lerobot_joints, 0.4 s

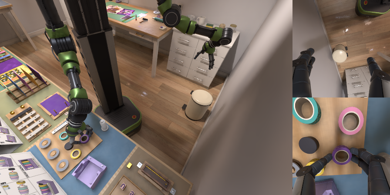R joints 11 -2 75 -41 -59 -101, 434 -355 29, -1 0 -100, -28 96 0, 42, tips 0 -30 145, 12 29 146, -12 30 146. L joints 41 33 51 -27 -113 -45, 443 594 169, 0 0 -100, -100 0 0, 126, tips 0 75 145, 12 -74 147, -12 -74 147. Torso joints 843. Base. Camera 882 -278 761, -51 40 -76, 59 81 3
{"right_j1.pos": 11.4, "right_j2.pos": -2.1, "right_j3.pos": 75.2, "right_j4.pos": -41.3, "right_j5.pos": -59.4, "right_j6.pos": -100.6, "right_grip.pos": 33, "right_thumb_x.pos": 0.0, "right_thumb_y.pos": -29.6, "right_thumb_z.pos": 144.6, "right_index_x.pos": 11.5, "right_index_y.pos": 29.2, "right_index_z.pos": 146.0, "right_middle_x.pos": -11.5, "right_middle_y.pos": 30.2, "right_middle_z.pos": 146.2, "left_j1.pos": 40.8, "left_j2.pos": 32.6, "left_j3.pos": 50.9, "left_j4.pos": -27.2, "left_j5.pos": -113.4, "left_j6.pos": -45.0, "left_grip.pos": 100, "left_thumb_x.pos": 0.0, "left_thumb_y.pos": 75.2, "left_thumb_z.pos": 145.4, "left_index_x.pos": 11.5, "left_index_y.pos": -74.1, "left_index_z.pos": 146.5, "left_middle_x.pos": -11.5, "left_middle_y.pos": -74.1, "left_middle_z.pos": 146.5, "t1.pos": 842.7, "forward.pos": 0.0, "left.pos": 0.0, "turn_left.pos": 0.0}

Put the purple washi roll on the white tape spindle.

{"right_j1.pos": 11.2, "right_j2.pos": -3.9, "right_j3.pos": 82.3, "right_j4.pos": -39.4, "right_j5.pos": -63.6, "right_j6.pos": -104.4, "right_grip.pos": 22, "right_thumb_x.pos": 0.0, "right_thumb_y.pos": -18.5, "right_thumb_z.pos": 141.6, "right_index_x.pos": 11.5, "right_index_y.pos": 19.5, "right_index_z.pos": 144.1, "right_middle_x.pos": -11.5, "right_middle_y.pos": 18.5, "right_middle_z.pos": 143.4, "left_j1.pos": 40.8, "left_j2.pos": 32.6, "left_j3.pos": 50.9, "left_j4.pos": -27.2, "left_j5.pos": -113.4, "left_j6.pos": -45.0, "left_grip.pos": 100, "left_thumb_x.pos": 0.0, "left_thumb_y.pos": 75.2, "left_thumb_z.pos": 145.4, "left_index_x.pos": 11.5, "left_index_y.pos": -74.1, "left_index_z.pos": 146.5, "left_middle_x.pos": -11.5, "left_middle_y.pos": -74.1, "left_middle_z.pos": 146.5, "t1.pos": 842.8, "forward.pos": 0.2, "left.pos": 0.0, "turn_left.pos": 0.0}
